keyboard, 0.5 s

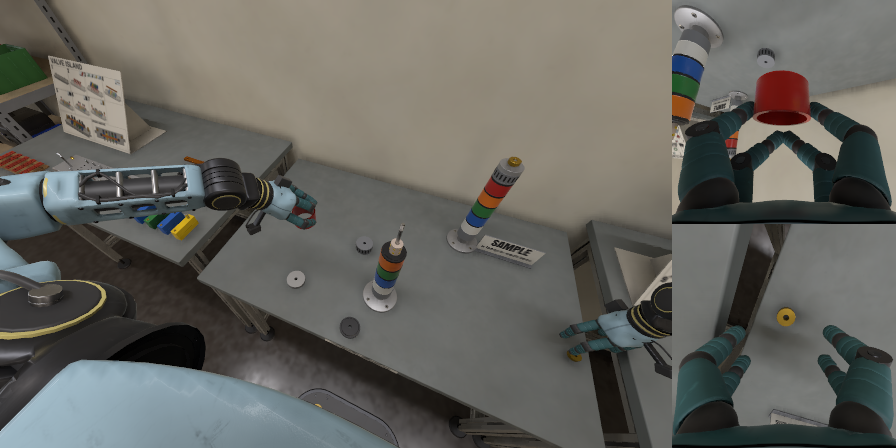R 602 640 160, 1 100 0, -100 1 -6, 80, tips 19 -48 131, 19 48 131, -19 48 131, -19 -48 131. L -71 446 413, 54 72 44, -63 0 77, 49, tips 19 31 131, 19 -35 131, -19 -6 130, -19 5 130. Base. Camera 714, 0 78 63, 100 0 0

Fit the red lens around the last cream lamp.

R> x1 L> d51 r58 s24 e7 x15
